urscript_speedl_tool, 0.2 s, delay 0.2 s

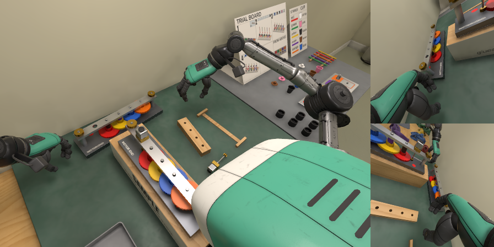R 69 478 550, 0 100 7, -98 1 -20, 44, tips 15 17 124, 24 76 125, 6 77 125, -10 40 66, -21 39 59. L -329 563 319, 0 100 0, -26 0 -96, 32, tips 15 -23 124, 23 -70 125, 6 -70 126, -10 -41 66, -22 -40 59. Base. Camera 621, 6 75 66, 100 -8 0

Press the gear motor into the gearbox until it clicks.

speedl(in_tool([0.000, 0.000, 0.000, 0.00, 0.00, 0.00]), a=5) # right
rq_move(138) # right
set_thumb([0.000, 0.000, 0.000]) # right
set_index([0.000, 0.000, 0.000]) # right
set_middle([0.000, 0.000, 0.000]) # right
set_ring([0.000, 0.000, 0.000]) # right
set_little([0.000, 0.000, 0.000]) # right
speedl(in_tool([0.000, 0.000, 0.000, 0.00, 0.00, 0.00]), a=5) # left
rq_move(170) # left
set_thumb([0.000, 0.000, 0.000]) # left
set_index([0.000, 0.000, 0.000]) # left
set_middle([0.000, 0.000, 0.000]) # left
set_ring([0.000, 0.000, 0.000]) # left
set_little([0.000, 0.000, 0.000]) # left
set_base([0.000, 0.000, 0.00])
